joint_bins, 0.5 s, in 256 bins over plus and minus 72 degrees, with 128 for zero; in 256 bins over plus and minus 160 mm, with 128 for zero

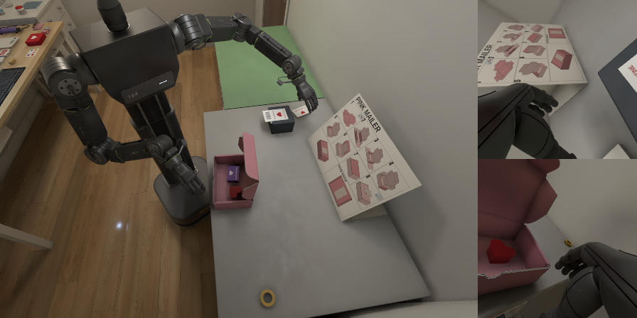R joints -1 14 -38 123 -17 -67 41, 430 -33 102, 26 13 -96, 96 7 27, 67, tips 13 -1 104, 18 79 106, 3 79 105, -10 79 102, -23 80 90. L joints -47 66 33 90 79 -30 -35, 383 609 112, 11 29 -95, -98 21 -5, 81, tips 12 7 104, 18 -86 105, 4 -86 105, -11 -86 102, -23 -85 87. Torso joints 841. Base. Camera 856 -130 867, -46 32 -83, 60 80 -3

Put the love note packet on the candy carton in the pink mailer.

128 128 128 128 128 128 128 211 128 128 128 128 128 128 128 128 128 128 128 128 128 128 128 134 123 130 116 143 118 105 255 128 128 128 128 128 128 128 128 128 128 128 128 128 128 128 128 128 128 128
